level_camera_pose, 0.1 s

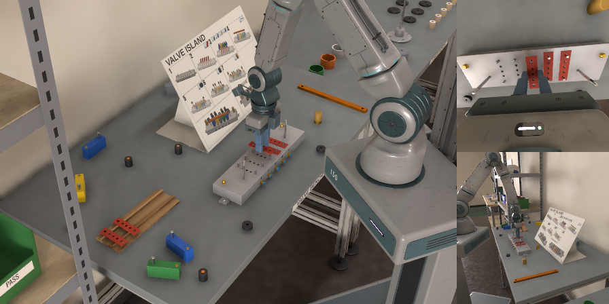R 95 1076 1411, 0 100 0, 55 0 84, 21. Base. Camera 1148, 0 62 79, 100 0 0
R524769603500600500555500584021 B500500500

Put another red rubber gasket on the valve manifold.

R524769603500600500555500583000
